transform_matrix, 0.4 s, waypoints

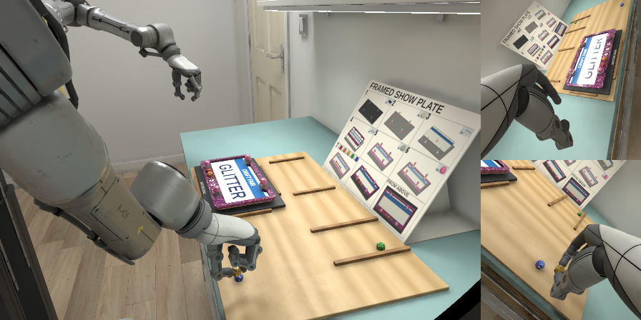R 438 -327 52, 1 1 -100, 98 18 1, 3, tips 18 38 122, 18 68 123, 7 48 68, -11 46 60. L 430 385 212, 0 0 -100, -71 71 0, 18, tips 16 -27 122, 17 -75 124, 7 -47 80, -11 -43 72. Base. Camera 364 -862 500, 17 91 -39, 98 -21 -7
right matrix: -0.179 0.984 0.012 0.438 0.984 0.179 0.008 -0.327 0.005 0.014 -1.000 0.052; gripper: 0.003; thumb: 0.018 0.038 0.122; index: 0.018 0.068 0.123; middle: 0.007 0.048 0.068; ring: -0.011 0.046 0.060
left matrix: -0.705 -0.709 -0.004 0.430 -0.709 0.705 0.003 0.385 0.001 0.005 -1.000 0.212; gripper: 0.018; thumb: 0.016 -0.027 0.122; index: 0.017 -0.075 0.124; middle: 0.007 -0.047 0.080; ring: -0.011 -0.043 0.072
base: 0.000 0.000 0.000

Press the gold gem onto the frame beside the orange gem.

right matrix: -0.180 0.984 0.010 0.443 0.984 0.180 0.006 -0.181 0.004 0.011 -1.000 0.069; gripper: 0.000; thumb: 0.018 0.044 0.120; index: 0.019 0.061 0.121; ring: -0.011 0.045 0.061
left matrix: -0.705 -0.709 -0.004 0.431 -0.709 0.705 0.002 0.386 0.002 0.004 -1.000 0.212; thumb: 0.015 -0.027 0.122; index: 0.017 -0.074 0.124; middle: 0.006 -0.047 0.081
